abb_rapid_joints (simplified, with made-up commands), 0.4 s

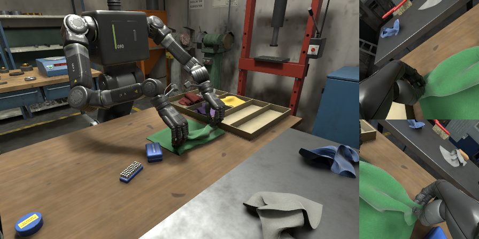R joints 32 17 -37 89 16 -72 35, 542 -109 858, -1 7 -100, 100 6 0, 3, tips 18 41 122, 24 59 126, 3 60 127, -12 52 122, -28 53 109. L joints 42 23 -54 87 22 -67 48, 548 97 857, -1 -7 -100, -100 5 0, 0, tips 17 -43 122, 24 -58 126, 4 -57 125, -13 -52 122, -28 -54 109. Torso joints 371. Base. Camera 1051 -616 1272, -64 64 -42, 71 70 -2
T_ROB_R: MoveAbsJ [32.2,17.4,-37.1,88.7,15.6,-71.6,34.7], v10, fine, tool0;
T_ROB_R: g_MoveTo 3.2;
T_ROB_R: Set_thumb [18.2,41.3,122.2];
T_ROB_R: Set_index [23.6,59.0,126.0];
T_ROB_R: Set_middle [3.3,60.1,126.6];
T_ROB_R: Set_ring [-12.5,52.0,121.7];
T_ROB_R: Set_little [-28.0,53.5,109.4];
T_ROB_L: MoveAbsJ [41.9,23.4,-53.6,86.6,22.3,-67.4,47.8], v10, fine, tool0;
T_ROB_L: g_MoveTo 0.0;
T_ROB_L: Set_thumb [16.7,-43.1,122.4];
T_ROB_L: Set_index [23.5,-58.1,126.0];
T_ROB_L: Set_middle [3.7,-57.2,125.1];
T_ROB_L: Set_ring [-12.9,-51.6,121.9];
T_ROB_L: Set_little [-27.6,-53.7,109.2];
Set_torso [370.9];
Set_base [0.0,0.0,0.0];

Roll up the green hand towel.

T_ROB_R: MoveAbsJ [32.7,16.4,-37.3,84.4,15.6,-68.7,33.8], v50, fine, tool0;
T_ROB_R: g_MoveTo 0.0;
T_ROB_R: Set_thumb [18.9,65.5,110.3];
T_ROB_R: Set_index [19.5,40.6,118.5];
T_ROB_R: Set_middle [4.7,49.1,120.9];
T_ROB_R: Set_ring [-12.8,52.1,121.6];
T_ROB_L: MoveAbsJ [41.7,22.1,-53.9,83.0,21.9,-65.0,47.0], v40, fine, tool0;
T_ROB_L: Set_thumb [18.7,-67.1,110.3];
T_ROB_L: Set_index [20.3,-40.4,118.7];
T_ROB_L: Set_middle [4.4,-48.5,121.1];
T_ROB_L: Set_ring [-12.9,-52.4,121.9];
T_ROB_L: Set_little [-28.0,-54.4,109.2];
